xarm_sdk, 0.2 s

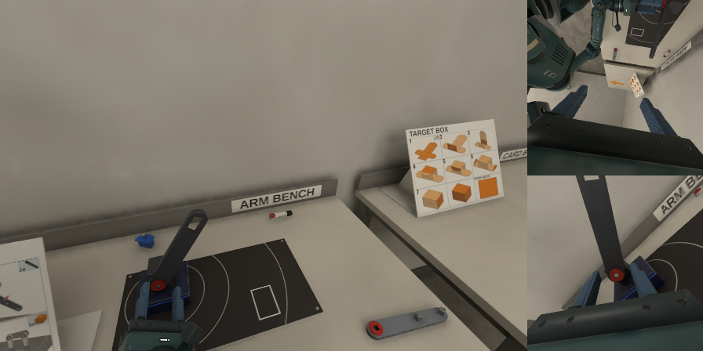R 426 206 98, 95 30 0, 25 -79 -56, 53. L 302 282 484, 17 -79 -59, 98 19 2, 94. Base. Head 0 30. Camera 120 1 546, 87 0 -50, 0 -100 0
right.set_servo_cartesian([425.9, 205.6, 98.2, -89.6, -55.7, -72.7])
right.set_gripper_position(408)
left.set_servo_cartesian([301.9, 282.5, 484.3, 177.8, 53.7, 99.4])
left.set_gripper_position(727)
base.move(0.0, 0.0, 0.0)
head.move(0.1, 30.0)

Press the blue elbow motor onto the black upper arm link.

right.set_servo_cartesian([423.4, 168.5, 124.7, -96.8, -56.7, -67.5])
left.set_servo_cartesian([311.1, 305.8, 503.7, 184.4, 47.9, 111.2])
left.set_gripper_position(453)
base.move(-0.1, -0.1, 0.0)
